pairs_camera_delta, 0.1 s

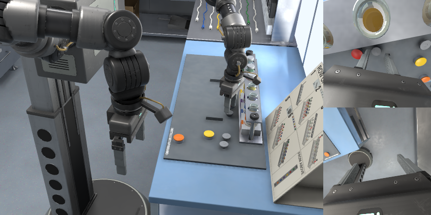R -68 99 893, 0 82 58, -28 55 -78, 110. L 260 -3 1501, 0 82 57, -55 48 -68, 42. Base. Camera 915, 0 -82 -58

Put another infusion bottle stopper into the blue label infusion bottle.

R: position x=+0 y=+0 z=+0 | L: position x=+0 y=+3 z=+3 | base forward=+0 left=+0 turn_left=+0.0
